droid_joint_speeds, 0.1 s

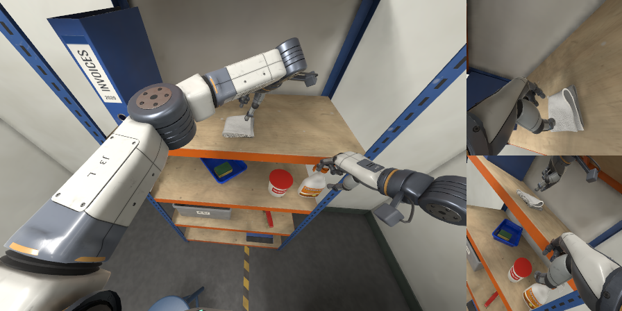R joints 17 107 -37 131 -111 8 -157, 400 -241 1286, 30 17 -94, 82 46 35, 25, tips 15 19 124, 15 75 125, 6 43 74, -10 40 66, -21 39 59. L joints 100 -7 -86 50 49 -100 64, 580 8 1384, 0 31 -95, -94 -32 -11, 32, tips 15 -14 125, 15 -79 125, 6 -44 75, -10 -40 66, -21 -40 60. Torso joints 876. Camera 119 7 1666, 67 6 -74, 8 -100 0

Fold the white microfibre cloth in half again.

[0.02, -0.02, 0.00, 0.01, -0.02, 0.03, 0.01, 0.74, 0.000, 0.000, 0.000, 0.000, 0.000, 0.000, 0.000, 0.000, 0.000, 0.000, 0.000, 0.000, 0.000, 0.000, 0.000, -0.02, 0.32, 0.17, 0.40, 0.08, -0.03, 0.74, 0.66, 0.000, 0.000, 0.000, 0.000, 0.000, 0.000, 0.000, 0.000, 0.000, 0.000, 0.000, 0.000, 0.000, 0.000, 0.000, 0.000]
